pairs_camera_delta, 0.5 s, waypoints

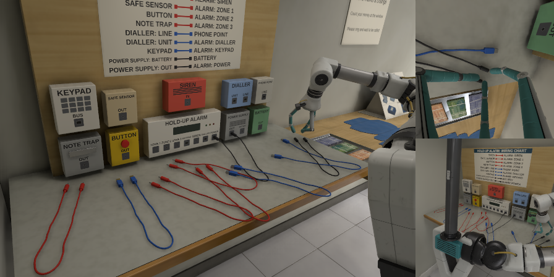R 412 -28 1275, -7 73 68, -6 -68 73, 29, tips 0 -19 167, 19 11 200, -19 11 200. Base. Camera 495, 5 -92 -39

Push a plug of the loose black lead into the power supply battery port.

position x=-5 y=+35 z=+16 rotation rx=+0.0 ry=-0.1 rz=+0.1 grip=+1 thumb thumb_x=+0 thumb_y=+0 thumb_z=+0 index index_x=+1 index_y=+0 index_z=+0 middle middle_x=-1 middle_y=+1 middle_z=+0
